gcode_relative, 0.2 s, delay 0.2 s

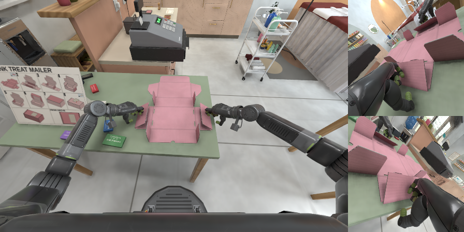R 501 -213 8, 15 16 -98, 65 73 22, 28, tips 16 17 107, 16 76 107, 6 44 74, -10 40 66, -21 39 59. L 509 209 10, 13 -18 -98, -61 76 -22, 28, tips 16 -17 107, 16 -76 107, 6 -44 74, -10 -40 66, -21 -39 60. Base. Head 0 52. Camera 78 0 601, 60 0 -80, 0 -100 0

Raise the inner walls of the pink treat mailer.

T1 G91 G1 X0.4 Y6.6 Z-0.5 A-0.6 B0.2 C-0.1 S29.2
T2 G91 G1 X0.1 Y-6.3 Z-0.4 A0.7 B0.5 C0.0 S28.4
